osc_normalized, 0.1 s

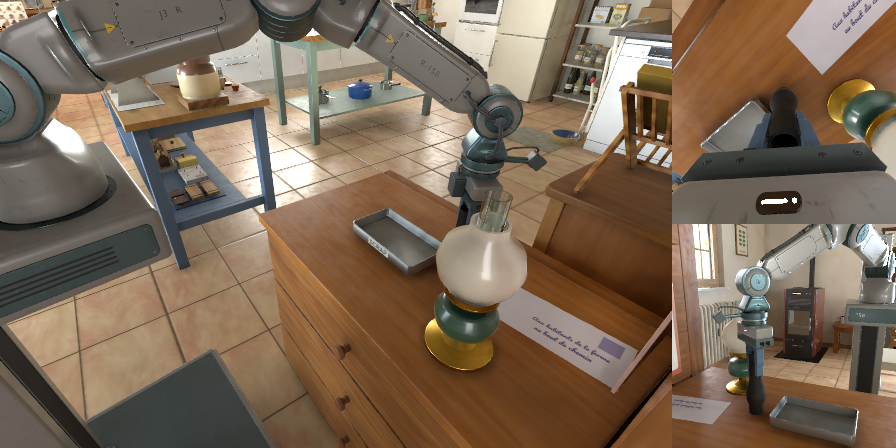R 639 -344 132, 0 0 -100, -64 -76 0, 34. Camera 95 -625 533, 51 64 -57, 77 -63 -1

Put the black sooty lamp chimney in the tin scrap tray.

[0.000, 0.000, 0.029, 0.000, 0.000, 0.000, 0.49]
